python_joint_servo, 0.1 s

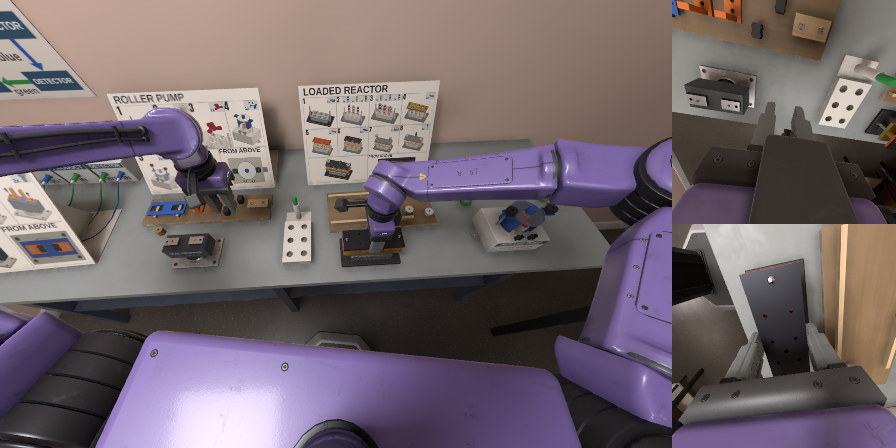R joints 113 29 61 116 79 79 -42, 408 -67 89, 0 0 -100, 99 16 0, 58. L joints 159 55 17 121 -42 -80 69, 425 308 162, 0 0 -100, 15 -99 0, 25. Torso joints 779. Base. Head 5 59. Camera 118 6 620, 52 5 -85, 9 -100 0
right.servo_j([1.972, 0.508, 1.065, 2.017, 1.387, 1.371, -0.739])
right.gripper.move(0.058)
left.servo_j([2.769, 0.952, 0.294, 2.107, -0.727, -1.392, 1.203])
left.gripper.move(0.025)
torso.move(0.779)
base.move(0.000, 0.000, 0.000)
head.move(0.088, 1.023)

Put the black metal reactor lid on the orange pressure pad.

right.gripper.move(0.068)
